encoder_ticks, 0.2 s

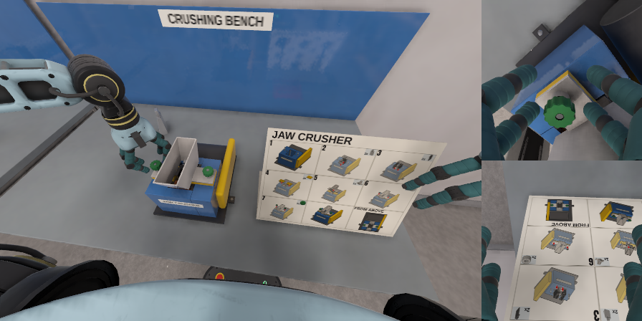R joints 90 99 -56 131 114 -115 -53, 284 -368 271, 0 0 -100, 0 100 0, 112, tips 19 -66 131, 19 66 131, -19 66 131, -19 -66 131. L joints -21 121 26 125 -65 76 1, 380 278 183, 0 0 -100, 73 -69 0, 40, tips 19 28 131, 19 -28 131, -19 -28 131, -19 28 131. Torso joints 628. Camera 126 6 540, 60 5 -79, 9 -100 0
3074,3173,1409,3535,3342,737,1446,112,19,-66,131,19,66,131,-19,66,131,-19,-66,131,1813,3419,2340,3469,1306,2911,2055,40,19,28,131,19,-28,131,-19,-28,131,-19,28,131,628

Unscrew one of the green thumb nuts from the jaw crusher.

3074,3172,1409,3534,3342,737,1446,112,19,-66,131,19,66,131,-19,66,131,-19,-66,131,1814,3418,2339,3470,1305,2910,2056,35,19,22,131,19,-22,131,-19,-22,131,-19,22,131,628
